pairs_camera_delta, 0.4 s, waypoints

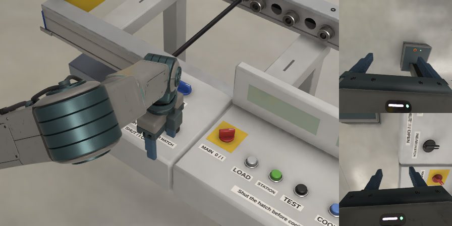R -17 66 1249, 1 69 73, 55 -61 57, 66. L -692 -321 1581, 1 68 73, 79 45 -43, 110. Camera 2020, -1 -68 -73

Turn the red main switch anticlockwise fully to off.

R: position x=+37 y=-12 z=+17 rotation rx=+0.6 ry=+17.5 rz=+18.4 grip=-4 | L: position x=+0 y=+0 z=+0 rotation rx=+0.0 ry=+0.0 rz=-0.1
